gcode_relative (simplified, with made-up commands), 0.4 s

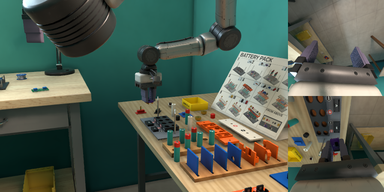R 302 -277 117, 0 0 -100, 77 64 0, 21. L 442 193 394, 0 0 -100, 0 100 0, 94. Base. Camera 56 836 439, 22 -94 -26, -97 -23 -1

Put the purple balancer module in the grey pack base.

T1 G91 G1 X-1.5 Y10.5 Z-54.1 A0.0 B0.2 C-8.2 S10.9
